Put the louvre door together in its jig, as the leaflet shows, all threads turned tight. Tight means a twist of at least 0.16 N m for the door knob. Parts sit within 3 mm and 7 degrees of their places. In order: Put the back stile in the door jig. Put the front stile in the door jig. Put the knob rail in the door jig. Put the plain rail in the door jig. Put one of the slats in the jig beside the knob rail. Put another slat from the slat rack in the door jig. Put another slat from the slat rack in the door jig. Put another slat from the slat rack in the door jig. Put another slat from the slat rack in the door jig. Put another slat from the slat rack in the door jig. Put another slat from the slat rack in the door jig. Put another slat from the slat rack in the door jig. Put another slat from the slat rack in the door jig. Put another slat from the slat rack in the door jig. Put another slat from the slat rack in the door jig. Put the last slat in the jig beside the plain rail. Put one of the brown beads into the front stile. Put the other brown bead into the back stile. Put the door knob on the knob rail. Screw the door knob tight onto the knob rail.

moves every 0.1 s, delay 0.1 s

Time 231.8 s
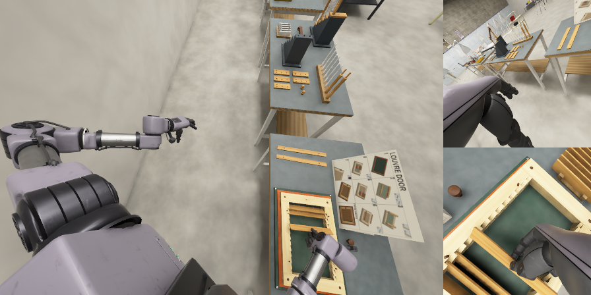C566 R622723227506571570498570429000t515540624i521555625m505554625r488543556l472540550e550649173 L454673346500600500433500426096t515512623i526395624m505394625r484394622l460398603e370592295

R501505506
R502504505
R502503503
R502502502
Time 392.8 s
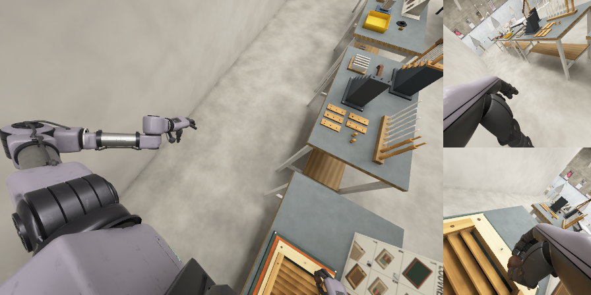C566 R608715180501600501516499599023t515528624i522565625m505566625r488543556l472539551e553619115 L450674346500600500433500426096t515512623i526395624m505394625r484394622l460398603e366593294

R498500507499480501500
R497501507500481500500
R498500506500481500500
R498500505500481501500t503519494l500501500
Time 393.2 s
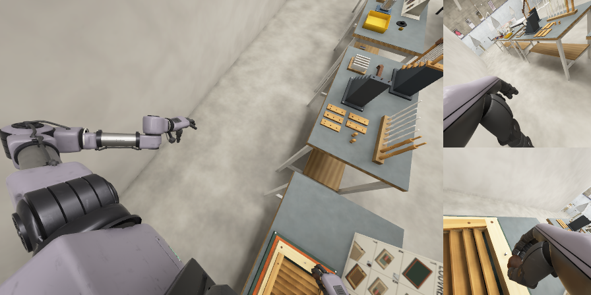C566 R607715183500600500486500599023t515528624i522565625m505566625r488543556l472539551e557621120 L450674346500600500433500426096t515512623i526395624m505394625r484394622l460398603e366593294

R498500506500481501500
R498500505500481500500
R498500505499481500500
R498500505499481500500
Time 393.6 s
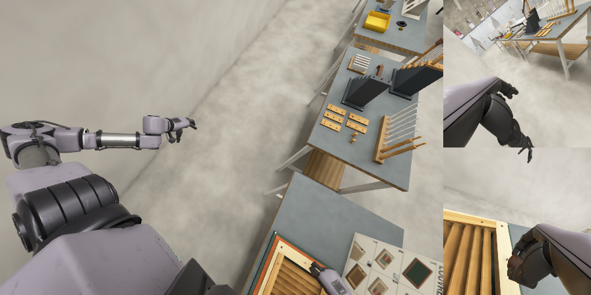C566 R606715185500600501458500591023t515528624i522565625m505566625r488543556l472540551e559626127 L450674346500600500433500426096t515512623i526395624m505394625r484394622l460398603e366593294

R498500506500481500500
R499500505500480500500
R499500505499480500500
R498500504499481500500
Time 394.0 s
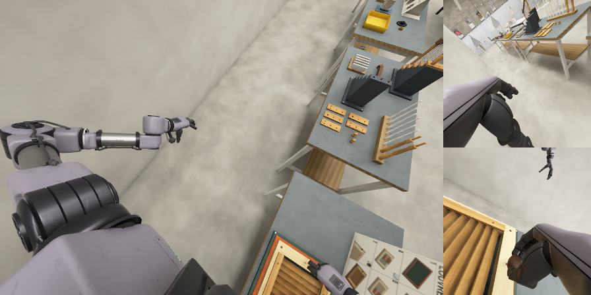C566 R605715187500600501433500574023t516528624i522565625m505566625r488543556l472540551e561631135 L450674346500600500433500426096t515512623i526395624m505394625r484394622l460398603e366593294

R498500504500481501500
R499500504500481501500
R499500505499481500500
R498501505499481500500
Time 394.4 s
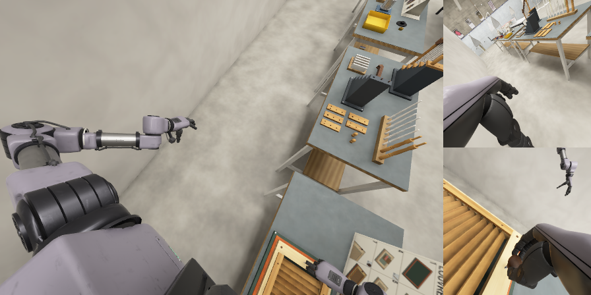C566 R604715189500600501415499552023t516528624i522565625m505566625r488543556l472540551e562635144 L450674346500600500433500426096t515512623i526395624m505394625r484394622l460398603e366593294

R498504505499481500500
R499506504500483500500
R499510503500486500500
R499511502499490500500
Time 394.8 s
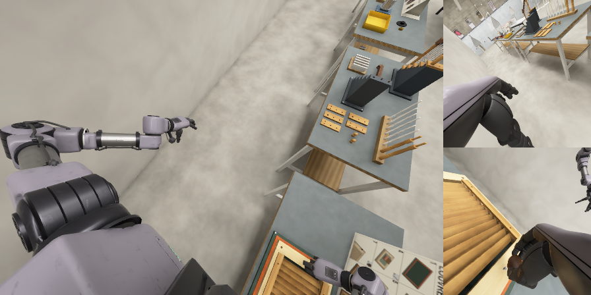C566 R604717191500600501404499527023t516528624i522565625m505566625r488543556l472540551e562639154 L450674346500600500433500426096t515512623i526395624m505394625r484394622l460398603e366593294

R499508502499495500500
hold
hold
hold
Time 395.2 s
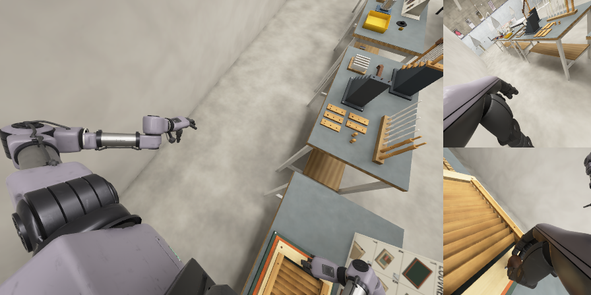C566 R603720191499600500402499521023t516528624i522565625m505566625r488543556l472540551e562641160 L450674346500600500433500426096t515512623i526395624m505394625r484394622l460398603e366593294

hold
R501502499501500499500
R501504499502500499500
R500505499
R500503500t501519494
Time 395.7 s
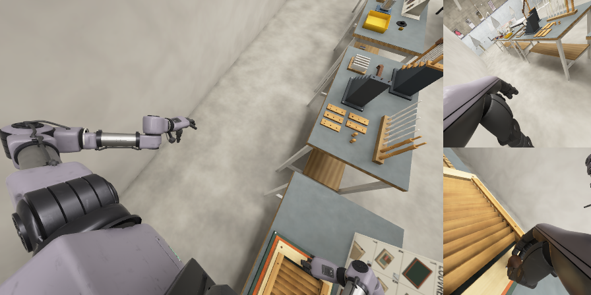C566 R604721191500600502402500521023t516528624i522565625m505566625r488543556l472540551e562641160 L450674346500600500433500426096t515512623i526395624m505394625r484394622l460398603e366593294

R501502500
R500502500
R500503500
R500503500
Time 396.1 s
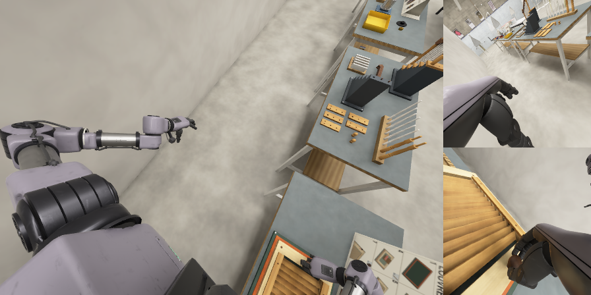C566 R604722191500600502402500521023t515528624i522565625m505566625r488543556l472540551e562641161 L450674346500600500433500426096t515512623i526395624m505394625r484394622l460398603e366593294

R500503500
R500504500
R500500500
hold
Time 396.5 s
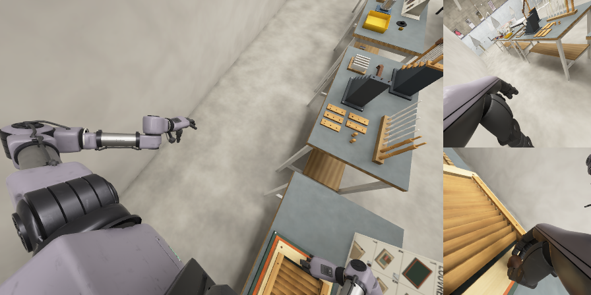C566 R604723191500600502402500521022t515528624i522565625m505566625r488543556l472540551e562641161 L450674346500600500433500426096t515512623i526395624m505394625r484394622l460398603e366593294

hold
hold
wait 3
R501499500
R501497500
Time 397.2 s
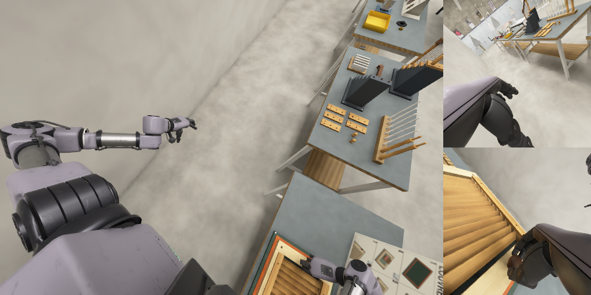C566 R604722191500600502402500521022t515528624i522565625m505566625r488543556l472540551e562641161 L450674346500600500433500426096t515512623i526395624m505394625r484394622l460398603e366593294

R501496500
R501497499
hold
R500501499
